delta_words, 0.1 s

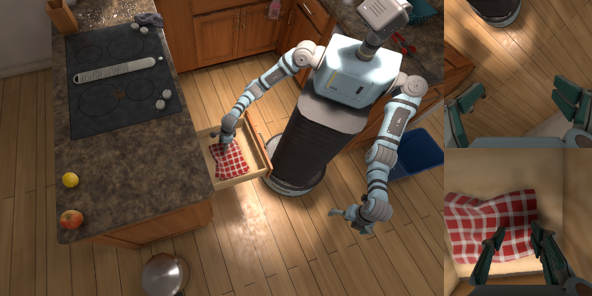R 10 1192 603, -10 99 -3, -19 1 98, 50. L 498 1013 164, 0 100 0, 89 0 -45, 120. Camera 1970, 0 90 44, 100 0 0

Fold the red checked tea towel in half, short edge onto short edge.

R up 1 away 7 tipaway 1 ccw 4 L right 0
